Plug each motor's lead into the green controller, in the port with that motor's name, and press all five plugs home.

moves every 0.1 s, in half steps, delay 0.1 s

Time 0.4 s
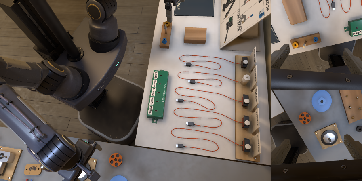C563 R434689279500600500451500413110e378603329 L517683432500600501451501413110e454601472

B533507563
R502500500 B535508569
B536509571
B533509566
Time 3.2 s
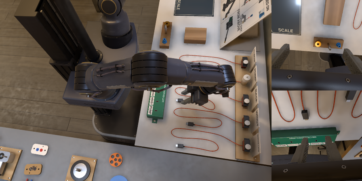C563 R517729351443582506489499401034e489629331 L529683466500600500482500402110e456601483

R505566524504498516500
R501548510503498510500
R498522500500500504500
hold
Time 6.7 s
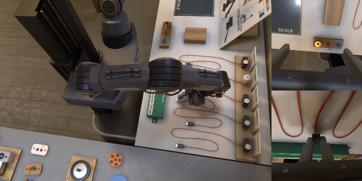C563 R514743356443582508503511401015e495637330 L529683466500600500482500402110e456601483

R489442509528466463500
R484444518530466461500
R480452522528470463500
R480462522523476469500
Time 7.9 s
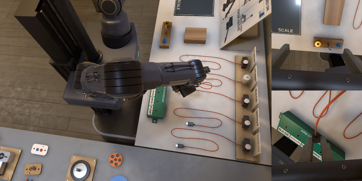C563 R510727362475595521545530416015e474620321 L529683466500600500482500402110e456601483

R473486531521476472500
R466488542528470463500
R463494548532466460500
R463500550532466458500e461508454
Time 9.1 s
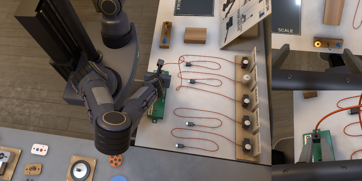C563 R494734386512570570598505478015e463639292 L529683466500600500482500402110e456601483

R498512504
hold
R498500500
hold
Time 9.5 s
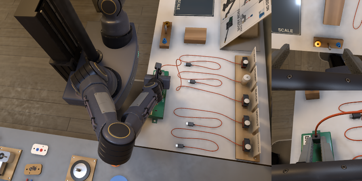C563 R494736387513567573598500482015e463648287 L529683466500600500482500402110e456601483

hold
R500504500
R500508502498500500500
R500512502
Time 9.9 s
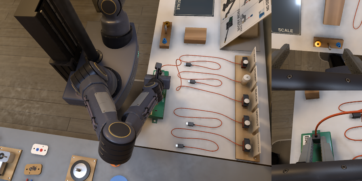C563 R494736387513567573598500482015e464648287 L529683466500600500482500402110e456601483

R498512502
R498512500
R498510502
hold
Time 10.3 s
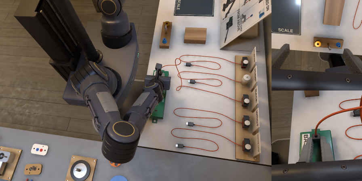C563 R495739387513567573598500482015e466649288 L529683466500600500482500402110e456601483

hold
hold
R498508502
R498512502
R498514502
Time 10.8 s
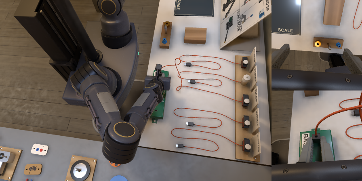C563 R494740387514567573598500482015e466650288 L529683466500600500482500402110e456601483

R498512502
hold
hold
R498506502
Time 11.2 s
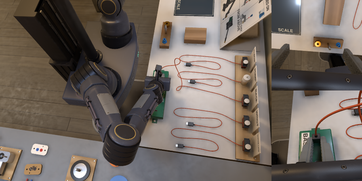C563 R494740387514566574598500482015e466652287 L529683466500600500482500402110e456601483

R498502502496500500519
R498500502
hold
hold
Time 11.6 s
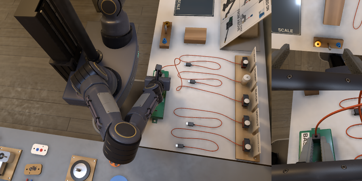C563 R494740387514567573598500482017e467651288 L529683466500600500482500402110e456601483

hold
hold
hold
hold
R496486486497506506500
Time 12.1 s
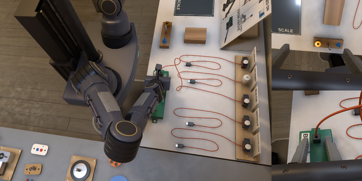C563 R494740387513568572598500482034e467650288 L529683466500600500482500402110e456601483

R493472469490512515500
R492452447483520526500
R495440432475528533500
R511436420472534539500
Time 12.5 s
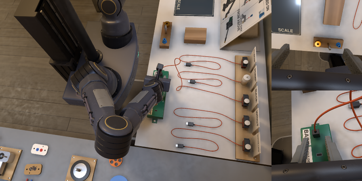C563 R494735381512573567596508474034e461639291 L529683466500600500482500402110e456601483

R529444418470536541500
R545462415472534541500
R550478406470534541500
R543488395470536541500
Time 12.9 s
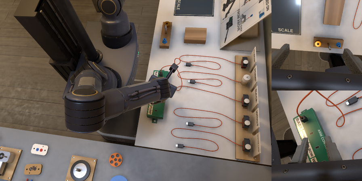C563 R500724362502588547580527446034e451619304 L529683466500600500482500402110e456601483

R530492390468536542500
R522494389468536542500
R520496389468536542500
R520498389470534541500
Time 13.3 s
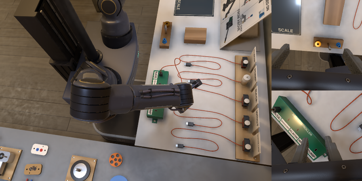C563 R506722343487594531557533425034e455618307 L529683466500600500482500402110e456601483

R520498389470534541500
R522504387468536542500
R522512391468536542500e574560494
R521536401469534544500
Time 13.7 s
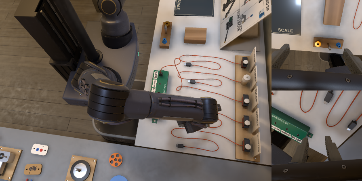C563 R510721321466592518527528408034e465623307 L529683466500600500482500402110e456601483

R517558416468534542500
R512578442470532539500
R507580469475526533500
R503568490481520524500
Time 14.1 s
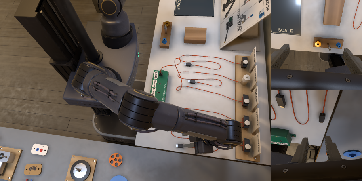C563 R514731304443582511497511401034e482640306 L529683466500600500482500402110e455602483

R500548498486514516500
R498526502493506509500
hold
hold
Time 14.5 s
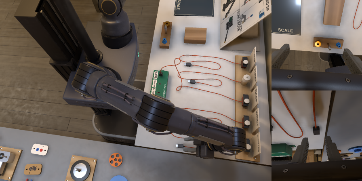C563 R515741303434574510485500401034e491652308 L529683466500600500482500402110e455602483

hold
R488506501500500500494
R478512502500500500492
R474522503
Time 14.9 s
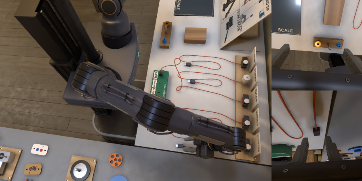C563 R514743303433574510485500401034e490652308 L529683466500600500482500402110e455602483

R478528504500500498500
R484528504
R492518501
R496508500
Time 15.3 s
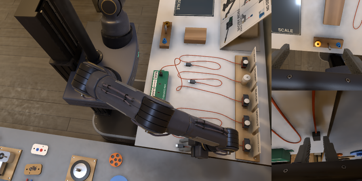C563 R510747303434575510485500401026e490653307 L529683466500600500482500402110e455602483

hold
hold
R498498500500500500474
hold
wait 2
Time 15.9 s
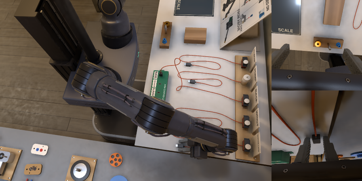C563 R510748303434574510485500401026e490653307 L529683466500600500482500402110e455602483

hold
hold
hold
hold
R500484500503496494500
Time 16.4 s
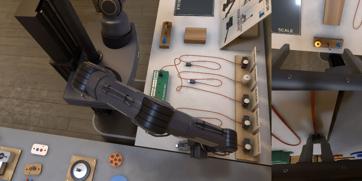C563 R510748303434574510485500401015e490653307 L529683466500600500482500402110e455602483

R500468500509490487500
R498444500514482478500
R494426501519476474500
R493416509523474469500
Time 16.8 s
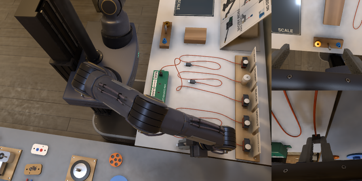C563 R510741303442581510495508400015e485646306 L529683466500600500482500402110e455602483

R492420517523474469500e424426486
R492438521517480476500
R494458517512486483500
R495480511507492493500
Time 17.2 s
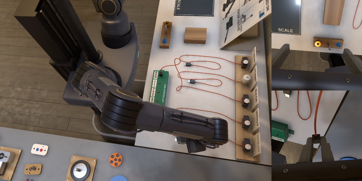C563 R509726306456589513514521403015e471631304 L529683466500600500482500402110e456601483

R498492504
hold
hold
hold
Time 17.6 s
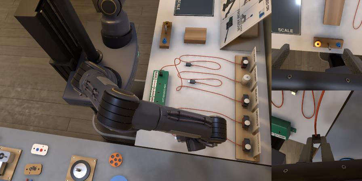C563 R509725307457589514517523404015e469629304 L529683466500600500482500402110e456601483

hold
hold
R494486515505494491500
R487474532512486483500
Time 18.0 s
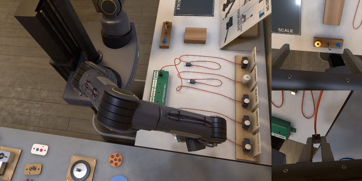C563 R509725307458590514517523404015e469629304 L529683466500600500482500402110e456601483

R478468559519478472500
R471474582526472465500
R468484594528468463500
R466492598530466461500
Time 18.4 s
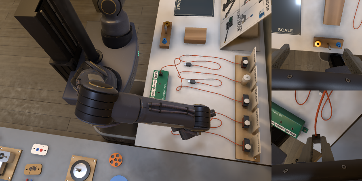C563 R504719320474594521538530413015e457620305 L529683466500600500482500402110e456601483

R468498598530466461500
R469498600530466461500
R470500598530466461500
R471502600530466459500
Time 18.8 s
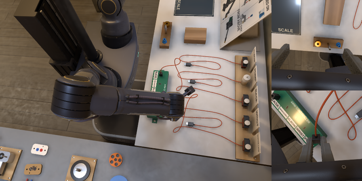C563 R498719340493593536567531432015e445614307 L529683466500600500482500402110e456601483

R475508599530468461500
R477518599530466461500
R482536595530466461500
R486548588530466459500
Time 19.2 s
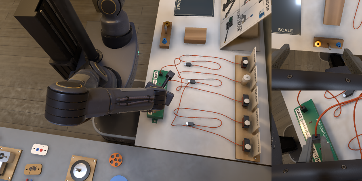C563 R493723363508582556589519459015e442619301 L529683466500600500482500402110e456601483

R494556573528470463500
R498556557523474467500
R500546538517480476500
R501532524510486485500
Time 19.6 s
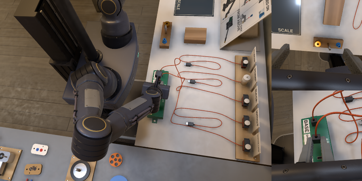C563 R492733374513570570597504478015e450636288 L529683466500600500482500402110e456601483

R499516510505494491500
hold
hold
hold
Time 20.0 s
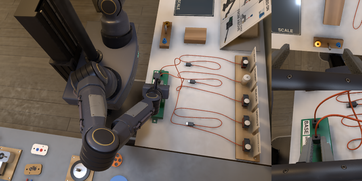C563 R493736376514567573598499482015e453646283 L529683466500600500482500402110e456601483

hold
R500502500498500502500
R498504500
R498506500
R498508502
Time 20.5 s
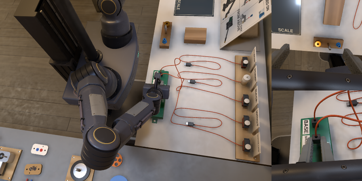C563 R493737376513567573598500482015e454646284 L529683466500600500482500402110e456601483

R498510502
R498512500
hold
hold
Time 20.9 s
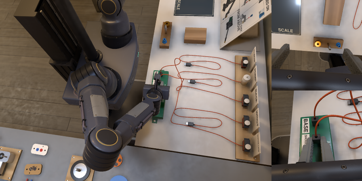C563 R493739376513567573598500482015e454647283 L529683466500600500482500402110e456601483

hold
R500508500
R500512500
R500514500498500500500
R500512500
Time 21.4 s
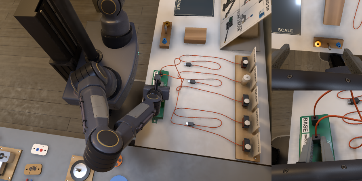C563 R493740376513567573598500482015e455649283 L529683466500600500482500402110e456601483

hold
hold
R500506500
R500504500496500502519
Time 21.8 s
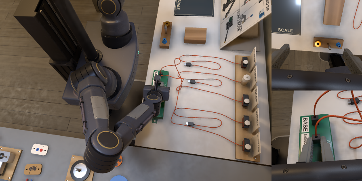C563 R493740376513566574598500482015e454650282 L529683466500600500482500402110e456601483

R500502500
hold
hold
hold
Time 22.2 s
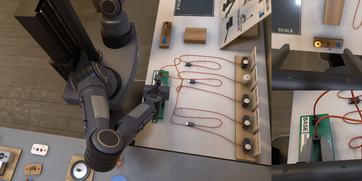C563 R493740376513567573598501482015e455649283 L529683466500600500482500402110e456601483

hold
hold
hold
R494486487496506504500
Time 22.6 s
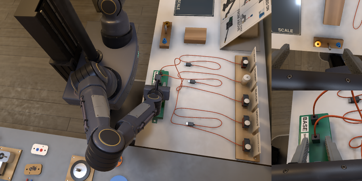C563 R493740376513567573598501482034e456648283 L529683466500600500482500402110e456601483

R491470471491512511500
R487448451484518522500
R483428437479524530500
R482410432476530535500
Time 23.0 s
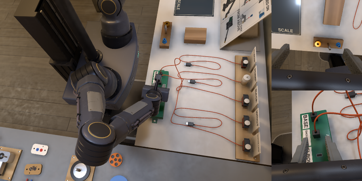C563 R491735370512572568596507475034e450637287 L529683466500600500482500402110e456601483

R485400439474532537500
R507398473474532539500
R531404511474534539500
R551438547476530537500
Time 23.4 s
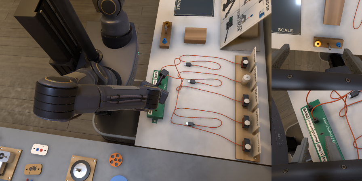C563 R490715359505586551584524451034e434610309 L528683466500600500482500402110e456601483

R565468563476528535500
R575488578476530535500e637536503
R580494586474532535500
R580496590474534537500
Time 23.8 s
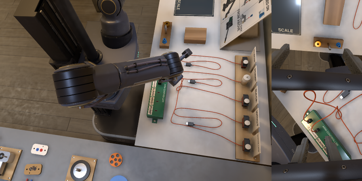C563 R503706371491593536564533430034e451612314 L529683466500600501482500402110e456601483

R580494592474534537500
R580502592474534537500
R578514588474534537500
R569540577474534537500
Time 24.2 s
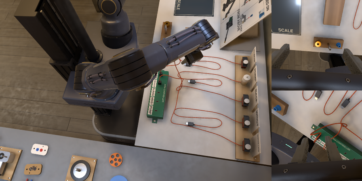C563 R520706389472594522536531412034e481621329 L529683466500600500482500402110e456601483

R555568564474532535500
R537594542474532535500
R519606522476532535500
R507606507477532533500
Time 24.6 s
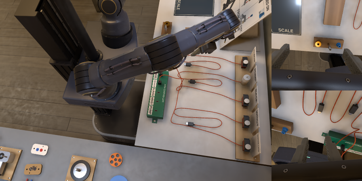C563 R532719403452587513508519402034e501640351 L529684466500600500482500402110e456601483

R502592502479528528500
R500570500484520522500
R498550502490514515500
R500528500495508507500
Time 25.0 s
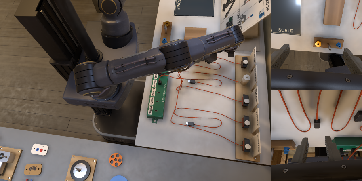C563 R533738404436576511486503401034e509660360 L529683466500600500482500402110e455601483

R500510498498504502500
hold
hold
R490506499500500500493
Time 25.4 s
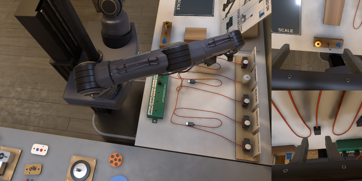C563 R533742404434574512482500402034e510665362 L529683466500600500482500402110e455601483

R482514500500500500492
R480522498
R482526498500500498500
R488524499
